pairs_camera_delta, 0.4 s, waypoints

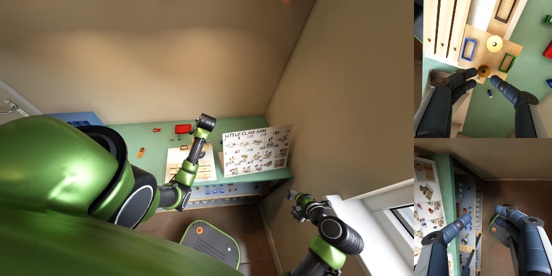R 385 300 618, 13 41 90, 21 88 -43, 41, tips 0 -30 145, 12 28 147, -12 29 147. L -23 14 865, 2 62 79, -33 -74 59, 23, tips 0 22 145, 12 -18 147, -12 -19 147. Base. Camera 1655, 0 -61 -79

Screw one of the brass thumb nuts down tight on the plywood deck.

R: position x=+0 y=+0 z=+0 grip=+1 thumb thumb_x=+0 thumb_y=+1 thumb_z=+0 index index_x=+0 index_y=+0 index_z=+0 middle middle_x=+0 middle_y=+1 middle_z=+0 | L: position x=+40 y=-12 z=-2 rotation rx=-0.1 ry=+0.0 rz=+0.0 grip=+11 thumb thumb_x=+0 thumb_y=+4 thumb_z=+0 index index_x=+0 index_y=-7 index_z=+0 middle middle_x=+0 middle_y=-7 middle_z=+0 | base forward=+0 left=+0 turn_left=+0.0
